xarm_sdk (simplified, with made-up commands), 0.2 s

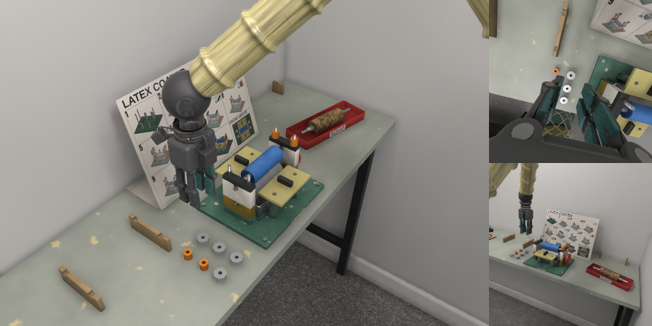R 771 -188 169, -1 -1 -100, -27 -96 1, 35. Base. Camera 432 397 792, 29 -72 -63, -93 -37 0
arm.set_servo_cartesian([771.5, -188.1, 169.4, 179.2, 0.2, -15.7])
arm.set_gripper_position(264)
base.move(0.0, 0.0, 0.0)

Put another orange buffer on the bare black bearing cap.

arm.set_servo_cartesian([780.3, -155.9, 127.1, 179.7, 0.1, -15.7])
